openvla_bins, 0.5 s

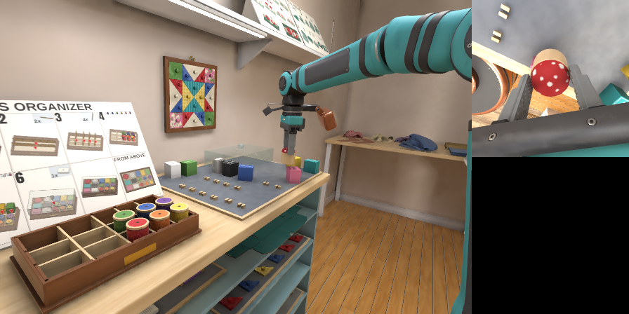R 186 -25 878, -3 97 23, -7 -23 97, 48. Camera 1136, 4 -97 -22

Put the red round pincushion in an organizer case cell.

67 138 72 128 119 126 102
